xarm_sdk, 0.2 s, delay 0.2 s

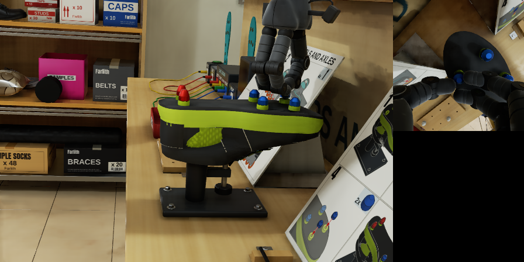R 747 -107 202, 1 -1 -100, -70 -71 0, 3, tips 0 -16 160, 15 16 160, -15 3 158. Base. Camera 473 -968 359, 14 96 -26, 99 -13 7
arm.set_servo_cartesian([746.9, -107.5, 202.0, 180.0, -0.5, -44.5])
arm.set_gripper_position(16)
arm.move_thumb(0.0, -15.8, 159.6)
arm.move_index(15.2, 16.1, 160.5)
arm.move_middle(-15.2, 3.2, 158.3)
base.move(0.0, 0.0, 0.0)

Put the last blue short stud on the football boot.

arm.set_servo_cartesian([749.7, -106.5, 201.6, 180.0, -0.2, -62.7])
arm.set_gripper_position(0)
arm.move_thumb(0.0, -11.2, 157.2)
arm.move_index(15.2, 9.4, 156.9)
arm.move_middle(-15.2, 3.9, 158.3)
